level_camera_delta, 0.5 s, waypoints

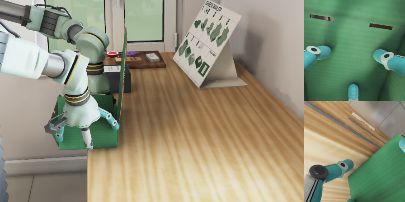R -164 529 1143, 8 93 36, -24 -33 91, 102, tips 0 -10 147, 71 41 146, -77 35 145. L -170 557 1361, 0 100 -1, 75 1 66, 77, tips 0 42 146, 44 -24 147, -40 -26 146. Base. Camera 1355, 0 34 94, 100 0 0

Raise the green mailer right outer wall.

R490489508498513483499t500500500i500499500m506507501 L501511503501498500474t500491499i484508497m514511497 B500500500
